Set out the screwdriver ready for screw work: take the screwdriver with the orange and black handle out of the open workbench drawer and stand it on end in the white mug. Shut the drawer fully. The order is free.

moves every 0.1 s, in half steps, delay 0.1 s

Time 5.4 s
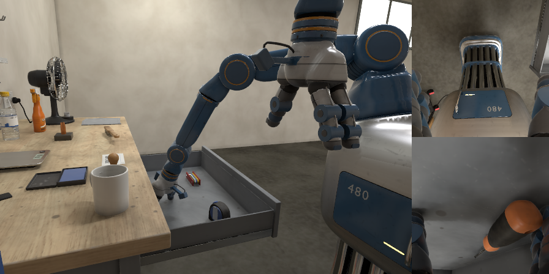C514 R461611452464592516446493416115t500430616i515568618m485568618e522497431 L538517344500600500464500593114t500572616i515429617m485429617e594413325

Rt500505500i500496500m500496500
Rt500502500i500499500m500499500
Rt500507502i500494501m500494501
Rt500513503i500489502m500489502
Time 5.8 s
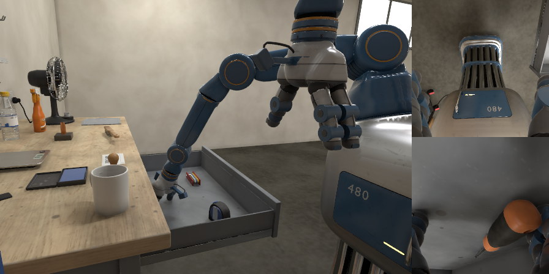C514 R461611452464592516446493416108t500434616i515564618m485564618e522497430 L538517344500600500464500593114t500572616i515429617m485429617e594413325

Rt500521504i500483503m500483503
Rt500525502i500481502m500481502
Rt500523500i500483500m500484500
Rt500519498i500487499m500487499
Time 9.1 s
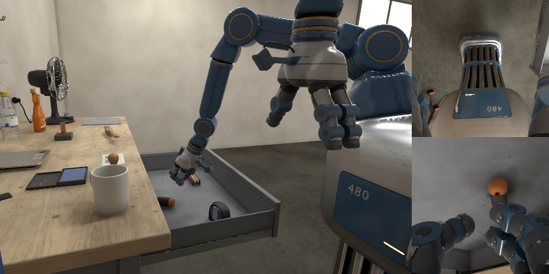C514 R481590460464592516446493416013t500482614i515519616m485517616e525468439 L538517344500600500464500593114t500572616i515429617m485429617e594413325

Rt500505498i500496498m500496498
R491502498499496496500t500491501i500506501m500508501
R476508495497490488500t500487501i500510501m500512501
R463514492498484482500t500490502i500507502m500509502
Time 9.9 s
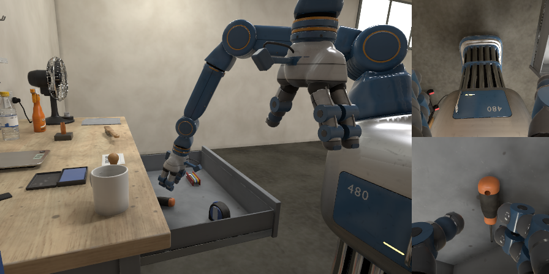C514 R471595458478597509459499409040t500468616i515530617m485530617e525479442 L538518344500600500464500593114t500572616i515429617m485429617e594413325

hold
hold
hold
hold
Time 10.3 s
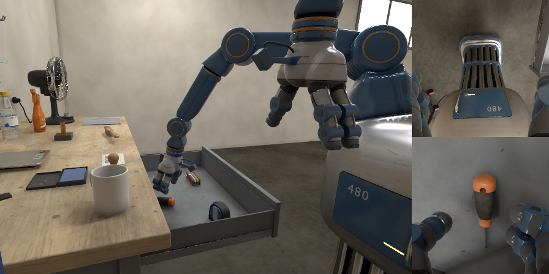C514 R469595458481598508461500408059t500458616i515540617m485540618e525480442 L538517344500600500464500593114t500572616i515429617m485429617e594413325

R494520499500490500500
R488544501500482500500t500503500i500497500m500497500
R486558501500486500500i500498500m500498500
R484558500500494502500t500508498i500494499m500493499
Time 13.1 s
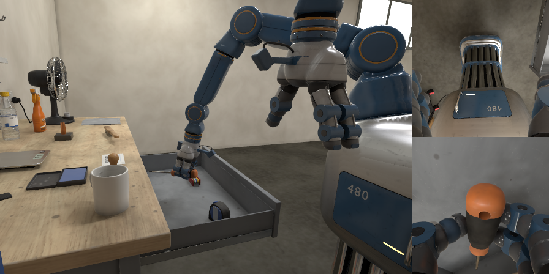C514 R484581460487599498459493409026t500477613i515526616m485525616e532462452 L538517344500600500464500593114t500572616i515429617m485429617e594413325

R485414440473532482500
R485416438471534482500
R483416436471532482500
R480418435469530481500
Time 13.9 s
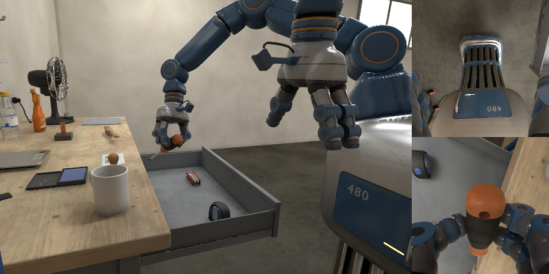C514 R474546431503590457419477446026t500477613i515526617m485524616e535451449 L538518344500600500464500593114t500572616i515429617m485429617e594413325

R463432431467524483500
R462434429467524483500
R460436429467526483500
R462436427468526485500
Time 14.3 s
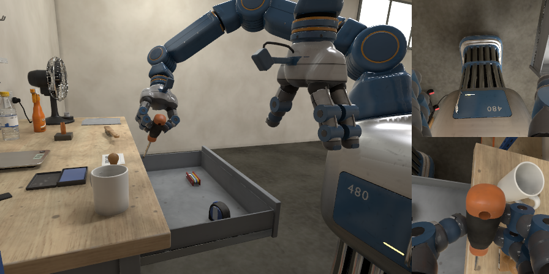C514 R466531416503576436408478469026t500477613i515526617m485524616e533454446 L538518344500600500464500593114t500572616i515429617m485429617e594413325

R460438427468524485500
R459440425467524483500
R458446422465526484500
R458450420465526484500
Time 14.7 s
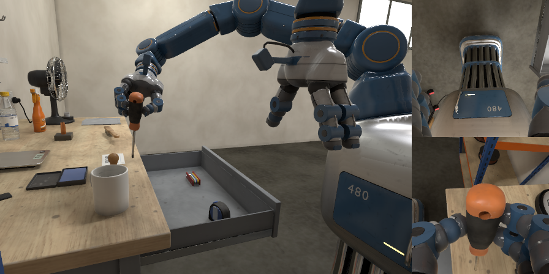C514 R456518399497558418401485492026t500477613i515526617m485524616e530458443 L538517344500600500464500593114t500572616i515429617m485429617e594413325

R458456422465524484500
R462464427468522485500
R469476442474518488500
R480484460482514492500
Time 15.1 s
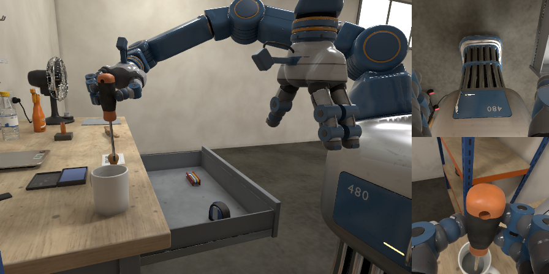C514 R448511384489538408401497511026t500477613i515526617m485524616e526464439 L538518344500600500464500593114t500572616i515429617m485429617e594413325

R491492480489508497500
hold
hold
hold
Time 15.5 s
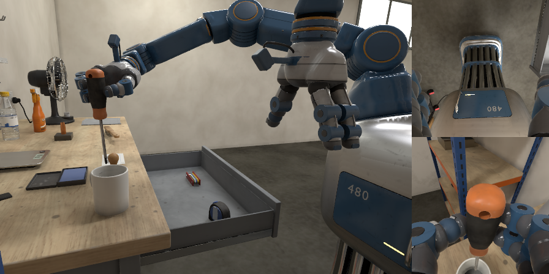C514 R446510381486534407401499514026t500477613i515526617m485524616e526465439 L538517344500600500464500593114t500572616i515429617m485429617e594413325

R505528495500500502500t500512494m500487494
R505558488t500508497i499488495m500490496
R504578485498500500500t500505499i499491496m500493497
R500582484t500503500i499493497m500495498
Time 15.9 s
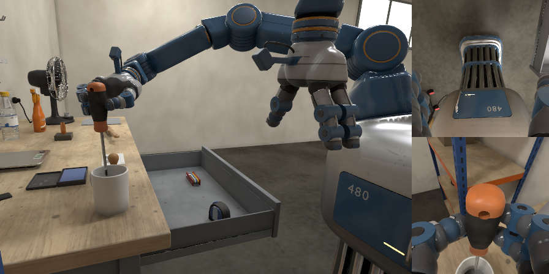C514 R447521379486533407401499514026t500476614i515526617m485524616e525471438 L538517344500600500464500593114t500572616i515429617m485429617e594413325

R501572485t500502500i499495498m500497499
R500554490t500501499i500496498m500498499
R501534494t500501500i500497499m500499500
R501518498i500498499
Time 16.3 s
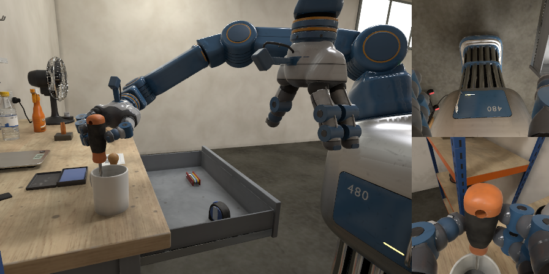C514 R447533376486533407401499514029t500474615i515526616m485524616e523480436 L538518344500600500464500593114t500572616i515429617m485429617e594413325

R500506500t500501500i500499500m500499500
R502502500t500501500i500501500m500501500
Rt500499500i500501500
Rt500498500i500502500m500502500
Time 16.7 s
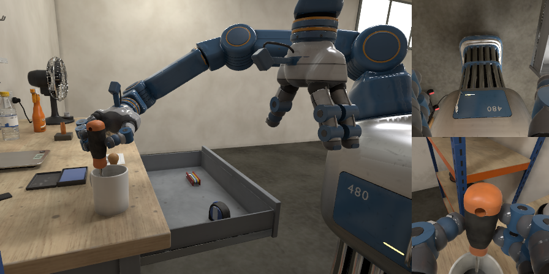C514 R447535376486533407401499514030t500473616i515527617m485525616e523481436 L538518344500600500464500593114t500572616i515429617m485429617e594413325

Rt500497500i500503500m500503500
Rt500493500i500506500m500506500
Rt500492500i500507500m500508500
Rt500493500
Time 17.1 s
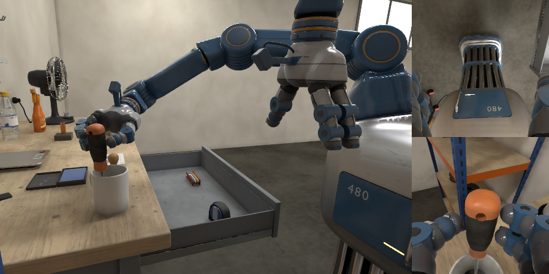C514 R447534376486533407401498514040t500468616i515531617m485530616e523481436 L538518344500600500464500593114t500572616i515429617m485429617e594413325

Rt500495500m500506501
hold
hold
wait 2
R505488528
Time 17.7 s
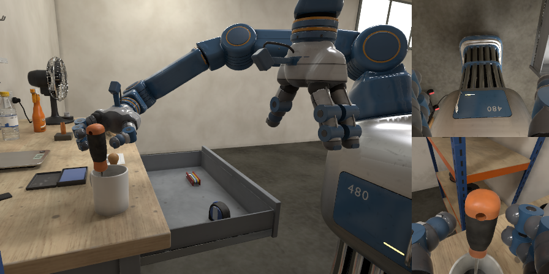C514 R447534376486533407401498514049t500463616i515535617m485535617e523481436 L538518344500600500464500593114t500572616i515429617m485429617e594413325

R513480554500500498500e509474529
R536486572488506484500e521468553
R562498576476512469500
R578510574470516460500
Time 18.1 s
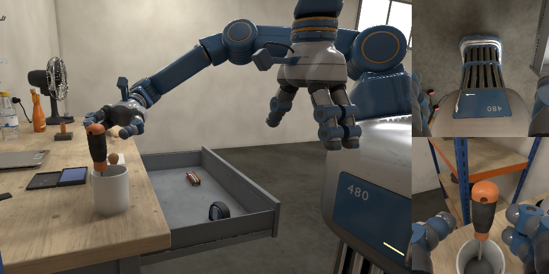C514 R453532388485529405402508518049t500463616i515535617m485535617e527475447 L538518344500600500464500593114t500572616i515429617m485429617e594413325

R583518564467516459500t500502500i501498500m500497500
R588524557467516457500i501499500m500498500
R590528556464516453500t500507498i500495499m500494498
R589528554463518451500t500504500i500497500m500496500
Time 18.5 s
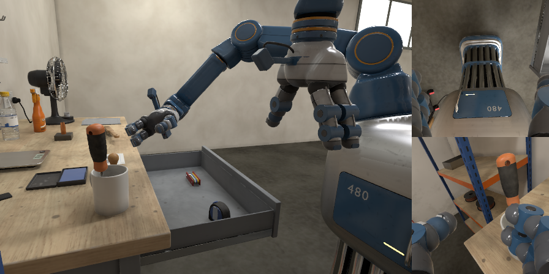C514 R471537402479510403413544524047t500464616i515534617m485534617e536475464 L538518344500600500464500593114t500572616i515429617m485429617e594413325

R589528554463518451500t500504500i500494500m500495500
R591528554464518453500t500503501i500497501
R591530552464518453500t500506501i500494501m500494501
R590532550462518452500i500491500
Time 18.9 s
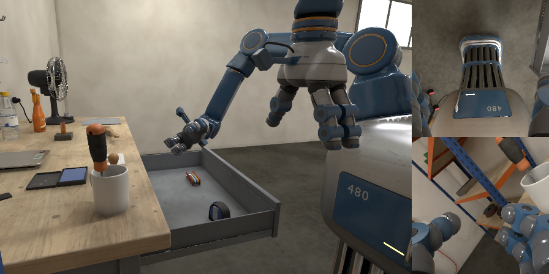C514 R491543414465493407439577517038t500469616i515530617m485529617e547479476 L538517344500600500464500593114t500572616i515429617m485429617e594413325

R591532552462518452500t500506500i500493500m500493500
R591532552463518451500t500505500m500494500
R588534551463518451500t500508500i500493500m500492500
R588534551462518452500t500510500i500495500
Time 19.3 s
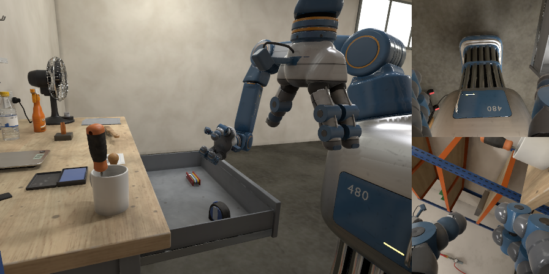C514 R512550425447484417474596498025t500475616i515523617m485523618e559486486 L538517344500600500464500593114t500572616i515429617m485429617e594413325

R588536551461520450500t500506500i500495500m500494500
R586536549461520450500t500506500i500494500m500493500
R584538548462518452500t500506500i500495500m500493501
R581542546463518451500t500506500i500494500m500492502
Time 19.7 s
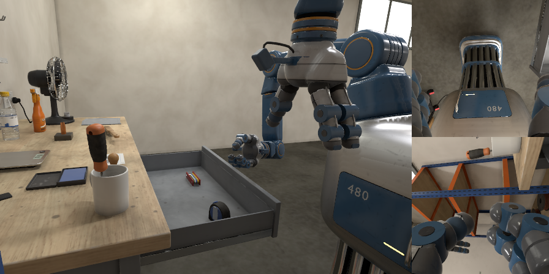C514 R531558436429484432508595470012t500483616i515518618m485517618e572492492 L538517344500600500464500593114t500572616i515429617m485429617e594413325

R577544545463520449500t500506499i500493502m500491500
R570548543461520450500t500506499i500493502m500492499
R563554540462520452500i500492501m500493498
R554562536463520451500i500493498
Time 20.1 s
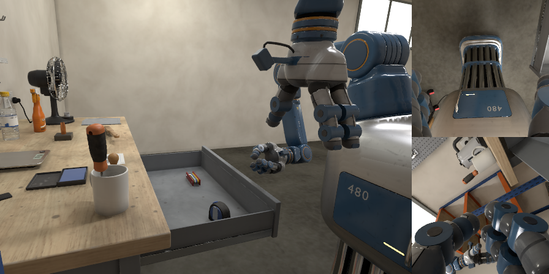C514 R548569445416496447534573441000t500489616i515513621m485509620e582498495 L538517344500600500464500593114t500572616i515429617m485429617e594413325

R545570532463520451500t500504498i500494498m500496499
R532580529462520452500t500510493i500490495m500491495
R520586524462522452500t500515487i500485491m500485491
R509590518463520451500t500517485i500483489m500483489
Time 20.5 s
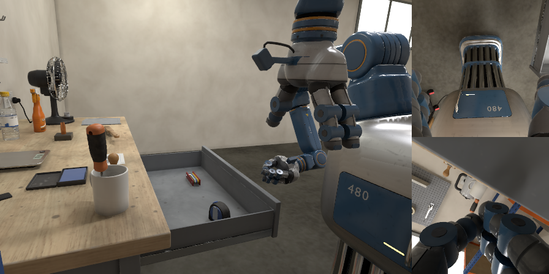C514 R557585452410514459544537418000t500494614i515506618m484505618e586506494 L538517344500600500464500593114t500572616i515429617m485429617e594413325

R501588514466518455500t500514487m501485490
R496572509473516465500t500496504i498502501m502502501
R498550507482512476500t500495505
R499524502492506485500
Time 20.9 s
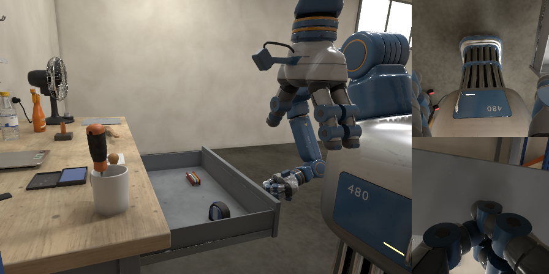C514 R557602455412532465538503408000t500498611i518501616m481499615e585513492 L538517344500600500464500593114t500572616i515429617m485429617e594413325

R498506500t500513490i497485490m503488491
R500500500500500500500t500510492i497487492m503489493
Rt500508493i497489493m503492494
Rt500492505i497506503m504509505
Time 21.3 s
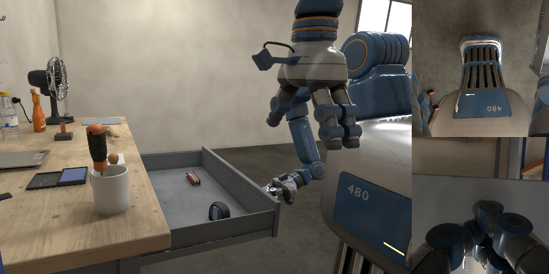C514 R557604455413534465537500407000t500501610i518499615m481497613e585513492 L538517344500600500464500593114t500572616i515429617m485429617e594413325

hold
Rt500492505
hold
Rt500511490i496489492m503489492
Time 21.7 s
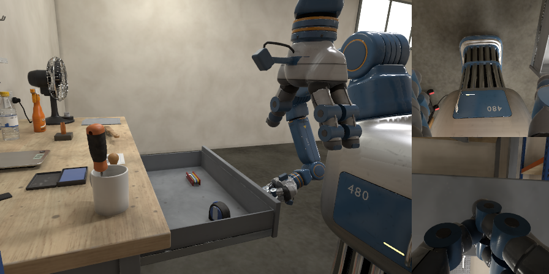C514 R557604455413534465537500407000t500497613i519501616m482502617e585513492 L538517344500600500464500593114t500572616i515429617m485429617e594413325

Rt500513489i497488492m503486491
Rt500513488i497488491m503486490
Rt500512490i497491493m503487491
Rt500493505i497510506m503507504
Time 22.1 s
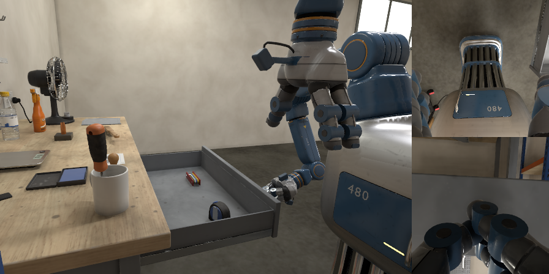C514 R557604455413534465537500407000t500500610i518496613m482498614e585513492 L538517344500600500464500593114t500572616i515429617m485429617e594413325

hold
hold
Rt500494504
R498500500
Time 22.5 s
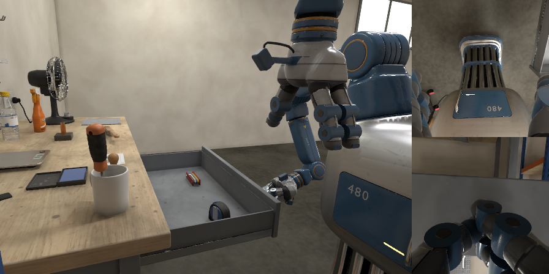C514 R557604455413534465537500407000t500496614i518502617m482503617e585513492 L538517344500600500464500593114t500572616i515429617m485429617e594413325

R489500497
R477500491
R470498489
R468498487
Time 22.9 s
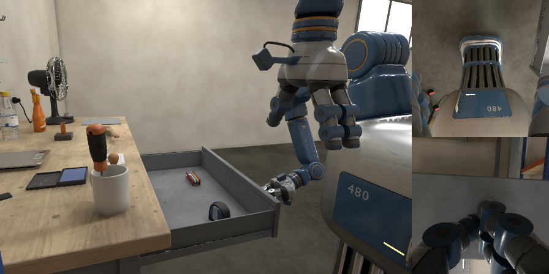C514 R553604454413534465537500407000t500493615i517505618m483505618e582513491 L538517344500600500464500593114t500572616i515429617m485429617e594413325

R461500483
R445500478
R427500472499500502500
R414500467
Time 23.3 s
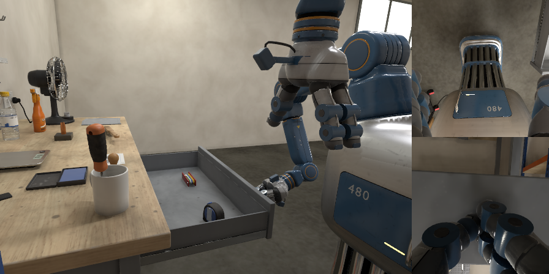C514 R544604450413534465537500407000t500493616i517505618m484505618e577513490 L538517344500600500464500593114t500572616i515429617m485429617e594413325

R404500461499500502500
R402500460499500504500e446506472
R399500459
R399500459499502502500
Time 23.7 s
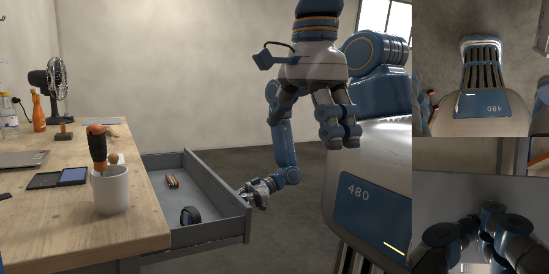C514 R524604443412531464537500407000t500493616i516506619m484505618e566514484 L538517344500600500464500593114t500572616i515429617m485429617e594413325

R399500459499502502500
R402500460499500502500
R402498460499500502500
R402498460499500502500
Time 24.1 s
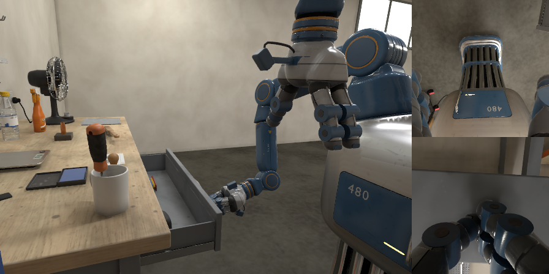C514 R503605434411528464537500407000t500493616i516506619m484505618e557516477 L538517344500600500464500593114t500572616i515429617m485429617e594413325

R402500460499500504500
R402500460
R404498460500500502500
R406498459499502502500
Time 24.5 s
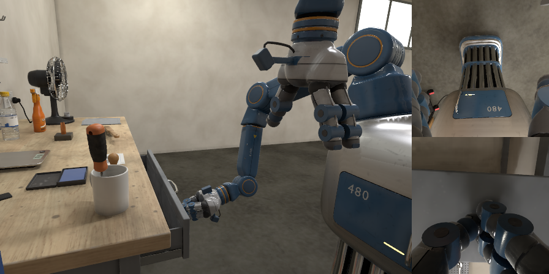C514 R481605426410525464537500407000t500492616i516506619m485504618e548520467 L538517344500600500464500593114t500572616i515429617m485429617e594413325

R413500463
R425500469500500500500
R441498475
R454498480
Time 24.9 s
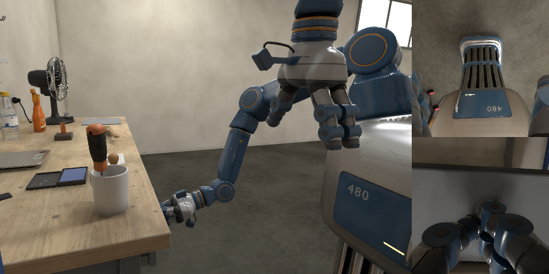C514 R463605418410524464537500407000t500492616i516506619m484505618e542523457 L538517344500600500464500593114t500572616i515429617m485429617e594413325

R466500486
R473500490
R486500495
R492498500
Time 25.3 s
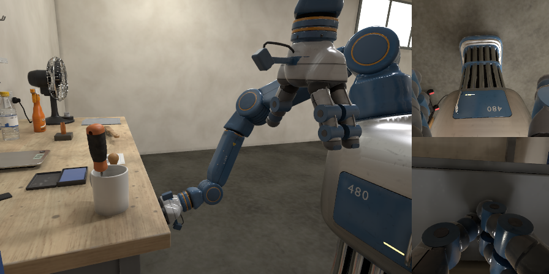C514 R457605416410524464537500407000t500492616i516506619m484505618e540525453 L538517344500600500464500593114t500572616i515429617m485429617e594413325

hold
hold
hold
hold
R514496509t500499500i499501500m500503501e498486511
